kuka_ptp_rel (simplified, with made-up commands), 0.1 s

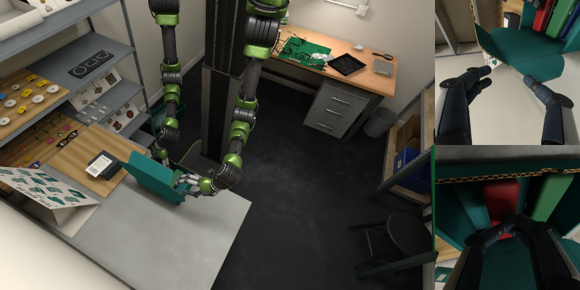R joints -31 2 83 -35 -84 -50, 501 -39 873, 36 21 -91, -8 98 19, 0, tips 0 1 142, 12 3 144, -12 1 145. L joints 15 12 90 29 -93 -87, 597 172 1060, 31 -88 -35, 3 38 -92, 54, tips 0 36 146, 12 -35 147, -12 -35 147. Torso joints 787. Base. Camera 957 467 1979, -55 -24 -80, -47 88 6

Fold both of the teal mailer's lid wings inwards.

R: PTP_REL {A1 -0.01, A2 -0.12, A3 0.74, A4 0.04, A5 -0.51, A6 -0.35}
L: PTP_REL {A1 0.03, A2 0.04, A3 0.05, A4 -0.03, A5 0.05, A6 -0.64}
L: GRIP(53.5)
L: SET_thumb({thumb_x 0.0, thumb_y -1.3, thumb_z 0.0})
